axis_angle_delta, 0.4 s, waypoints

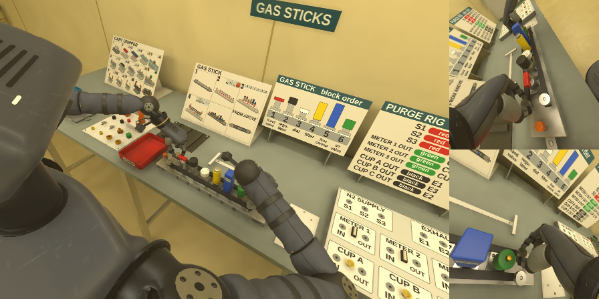R 514 -174 907, 1 0 -100, 96 -29 0, 8, tips 15 30 124, 16 63 125, 7 45 63, -10 42 56, -22 42 51. L 510 180 907, -1 0 -100, -29 96 0, 6, tips 20 -32 124, 15 -61 125, 7 -45 63, -10 -43 56, -22 -42 51. Base. Camera 32 -277 1520, 67 34 -66, 52 -85 8

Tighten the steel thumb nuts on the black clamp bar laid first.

right position: -0.1 0.1 -0.1; rotation: -0.44 0.85 0.28 0.4; gripper: 1.2; thumb: -0.1 -0.4 0.0; index: 0.1 0.3 0.0; middle: 0.0 0.0 0.0; ring: 0.1 -0.1 0.1; little: 0.0 -0.1 0.1
left position: 0.3 0.3 0.0; rotation: 0.58 -0.70 0.42 0.4; gripper: 1.0; thumb: 0.1 0.3 0.0; index: 0.0 -0.4 0.0; middle: 0.0 0.0 0.0; ring: 0.0 0.1 0.0; little: 0.1 0.1 0.0
base: 0.0 0.0 0.0
